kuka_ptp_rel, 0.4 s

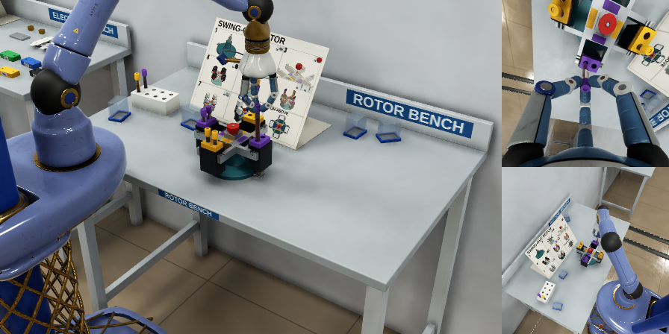R joints 5 35 -54 95 30 66 -54, 406 -325 217, 0 0 -100, 98 -21 0, 11, tips 0 -14 146, 12 7 146, -11 6 146. Torso joints 594. Base. Camera -783 -1144 943, 69 49 -53, 57 -82 -1

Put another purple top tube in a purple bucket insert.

PTP_REL {A1 0.59, A2 3.19, A3 1.17, A4 3.11, A5 3.61, A6 -4.74, A7 -2.73}
GRIP(0.0)
SET_index({index_x -0.7, index_y 1.1, index_z -0.5})
SET_torso({t1 1.2})
